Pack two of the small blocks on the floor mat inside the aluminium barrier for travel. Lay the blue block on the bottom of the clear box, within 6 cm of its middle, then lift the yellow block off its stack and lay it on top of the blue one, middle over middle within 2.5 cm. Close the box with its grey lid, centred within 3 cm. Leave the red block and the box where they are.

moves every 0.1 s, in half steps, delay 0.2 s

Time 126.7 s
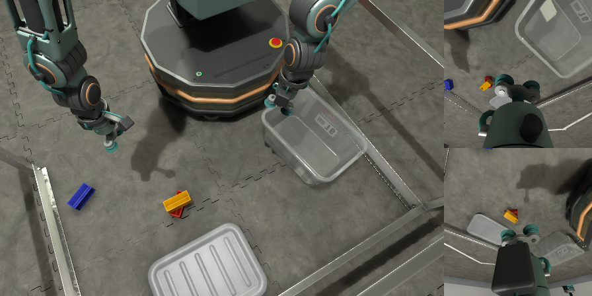C566 R433658328504600496514504599040e445530348 L542653349492600497589506456040e589555393

hold
R492508500496502502500 L506498500499504499500
R480522501490504505500 L514496502496508496500
R469538502486508506500 L523494502490514493500
R458550502482512511500 L531494501488520492500
R449562503478514512500 L537492501487524491500
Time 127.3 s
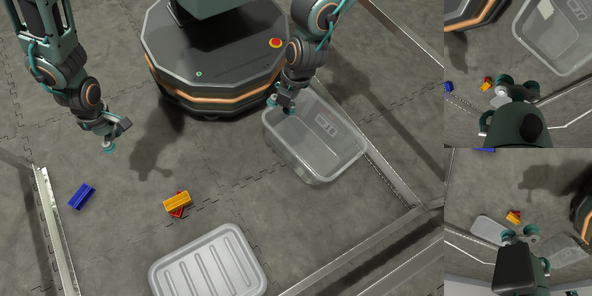C566 R429662328501599490517510598040e442533345 L544652349494600494587502450040e590553394

R444570503472516513500 L544490502484526488500
R441572503470516513500 L547488502482528487500
R444570503468514514500 L545490503482530487500
R449568503468512514500 L547490502485530487500
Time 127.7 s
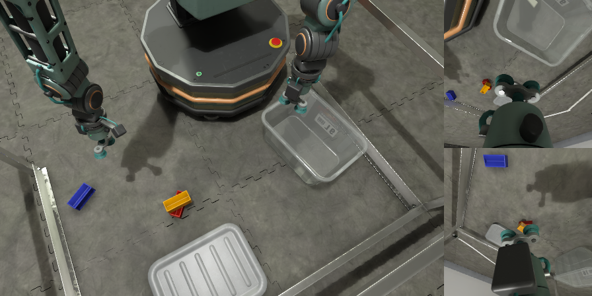C566 R417677329490596472525529592040e433548335 L553650350500599483575489435040e593548398

R452566503468512514500 L547490502485528487500
R455564502467510513500 L547488502485528487500
R458562502465510515500 L548488503485530487500
R460562502465510515500 L550488502488532486500
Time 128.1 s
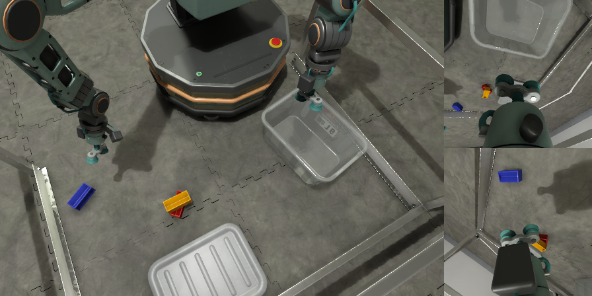C566 R407691329478585453528552581040e421569330 L563648350504596472558474423040e598544404

R463562502467508513500 L551490503489530485500
R462560503467508513500 L551488503491530483500
R463560502465508512500 L551488503493532483500
R466560502465506512500 L552488501496532483500
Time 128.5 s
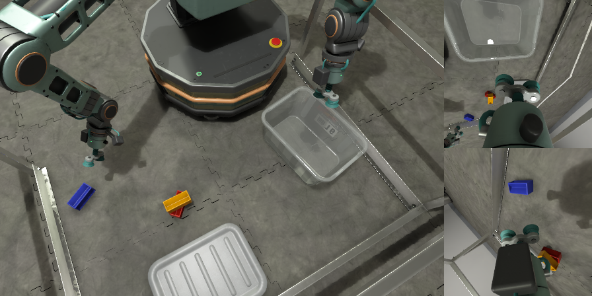C566 R398704329466569436527572564040e412594331 L574645351507592462535462414040e604541410

R468560503467506513500 L552488501496532483500
R470558503468506512500 L552488501499530483500
R470556503467506513500 L554488503500530482500
R479554500468504514500 L554488503503530481500
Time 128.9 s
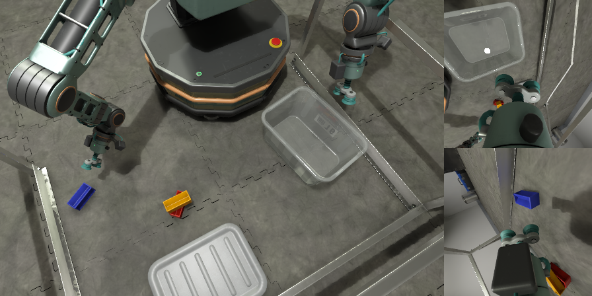C566 R391717330456547423521588542040e412618335 L585643351509591458509458410040e609538416

R484548499471502514500 L551488503505530480500
R490542499472500513500 L550488502505528480500
R494534497475500513500 L551490503505528480500
R499526499481500512500 L548490503505526483500
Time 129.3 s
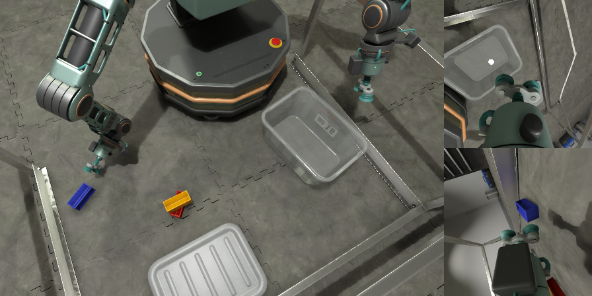C566 R387727329451524416512597520040e411637345 L596640352513590459483461410040e611536421

R499520499486500509500 L541490502503524484500
R500512500492500503500 L533492500502518489500
R500504500 L524494500501514490500
L516496501501508493500
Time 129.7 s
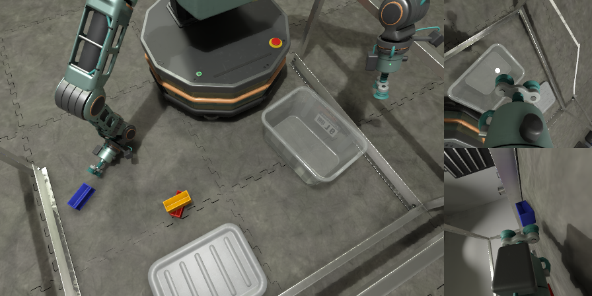C566 R386731329450511414506599509040e412646352 L605638352516590459464466413040e613535424

hold
hold
R500500497500500500460
R495500485
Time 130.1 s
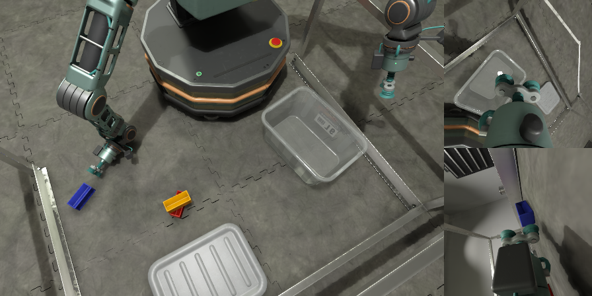C566 R387732329450511414506599509040e412646352 L607638352517589458459468414040e613535425

R487502472
R487502470
R489500474501500501500
R489500479
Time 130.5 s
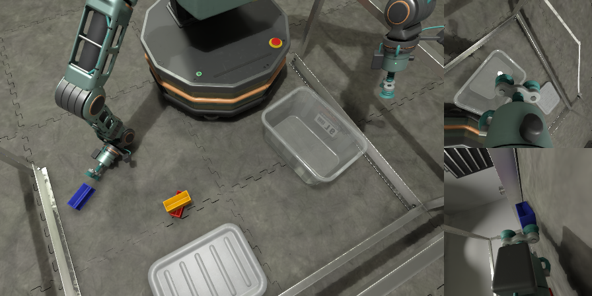C566 R385732324450510414506599509000e411646352 L607638352517589458459468414040e613535425

R491500483
R494500486
R495500488
hold
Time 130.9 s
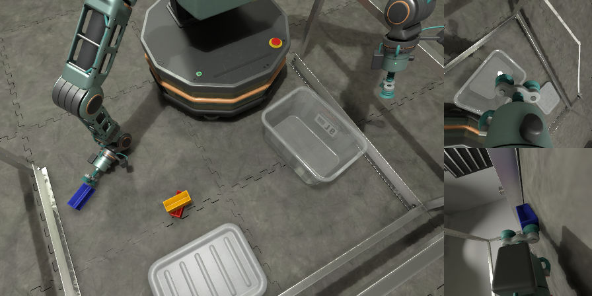C566 R383732320450511414505599509000e410645352 L607638352517589458459468414040e613535425

R499500499
hold
hold
R503482494
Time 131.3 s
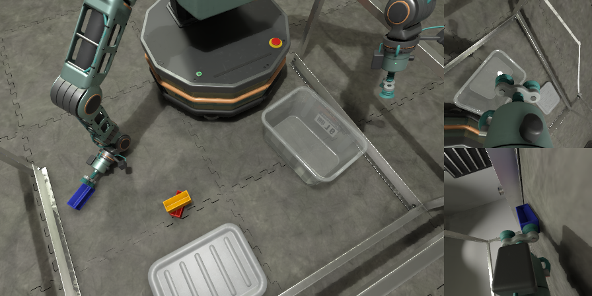C566 R382732319450512414506599510000e410644352 L607638352517589458459468414040e613535425

R508466483
R519462458
R532470437
R550474427492500503500
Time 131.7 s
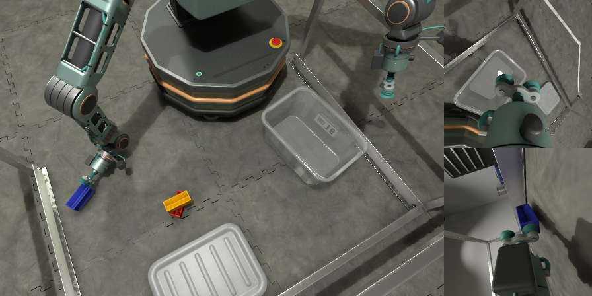C566 R384727315450514414507599512000e409639347 L607638352517589458459468414040e613535425

R566472427
R582472442492498500500
R593472460494496497500
R600474472494494497500
